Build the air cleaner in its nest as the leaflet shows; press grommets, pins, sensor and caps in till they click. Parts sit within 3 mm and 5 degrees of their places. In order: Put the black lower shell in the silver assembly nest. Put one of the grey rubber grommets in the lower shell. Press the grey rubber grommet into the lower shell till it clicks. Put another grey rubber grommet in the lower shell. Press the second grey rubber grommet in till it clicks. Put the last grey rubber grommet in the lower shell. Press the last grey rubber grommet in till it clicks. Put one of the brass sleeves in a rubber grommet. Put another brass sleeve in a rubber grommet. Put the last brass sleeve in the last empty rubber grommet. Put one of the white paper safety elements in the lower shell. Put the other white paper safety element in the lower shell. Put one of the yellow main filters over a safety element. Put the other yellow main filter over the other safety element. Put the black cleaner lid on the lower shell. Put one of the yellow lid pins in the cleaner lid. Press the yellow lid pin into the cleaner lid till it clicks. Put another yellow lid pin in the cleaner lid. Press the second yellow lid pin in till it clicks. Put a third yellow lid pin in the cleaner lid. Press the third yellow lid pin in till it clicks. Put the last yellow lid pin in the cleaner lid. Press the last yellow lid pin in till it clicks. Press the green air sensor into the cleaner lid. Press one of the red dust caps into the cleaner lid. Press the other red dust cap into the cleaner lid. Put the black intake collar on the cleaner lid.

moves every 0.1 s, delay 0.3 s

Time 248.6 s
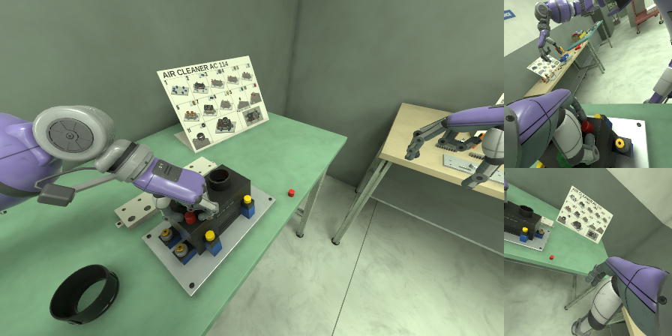C542 R590555310500600500456500590075t515502624i524592625m506591625r490540566e628530224 L472579297503600500400503497015t517474607i517432608m506457574r490460566e386537259 E500541

hold
hold
L500490500t500501500i500499500
L501480501500499500500
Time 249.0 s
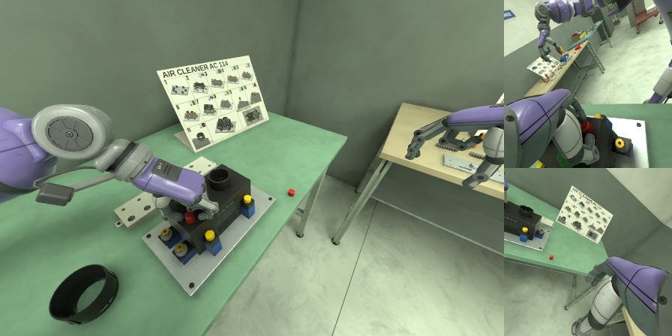C542 R590555310500600500456500590075t515502624i524592625m506591625r490540566e628530224 L473579297503600500400503497015t517474607i517432608m506457574r490460566e386535258 E500541

L507474505500495500500
L516476510500490500500
L528488518500487500500e516490524
L538500525500486500500e524494533
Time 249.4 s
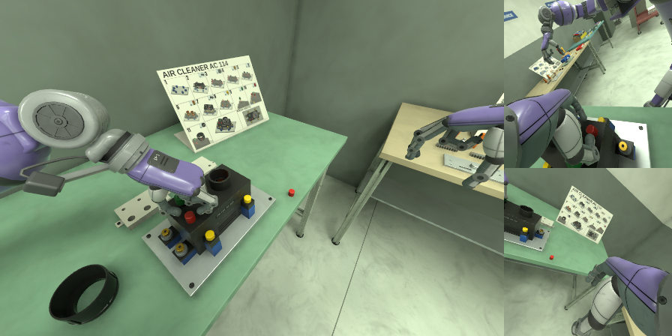C542 R590555310500600500456500590075t515502624i524592625m506591625r490540566e628530224 L474572298503600500400503494016t517475607i517431608m506457574r490460566e387533260 E500541

L542508528500486500500e530496536
L544510528500486500500
L543509528501485500500
L542510527501485500500
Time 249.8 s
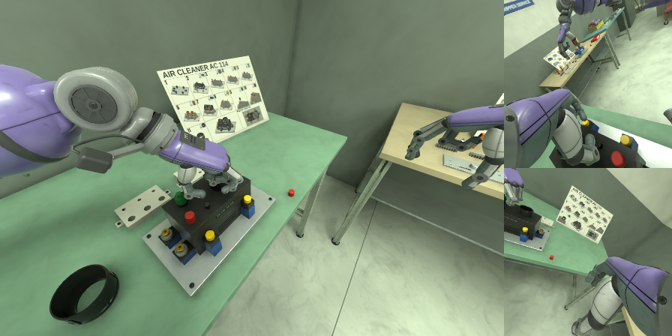C542 R590555310500600500456500590075t515502624i524592625m506591625r490540566e628530224 L488570308502600500403502474016t517475607i517431608m506457574r490460566e396530273 E500541

L543510527501486499500
L543510528501486499500e541500525
L542511528501486500500e543498522
L542514527501485500500
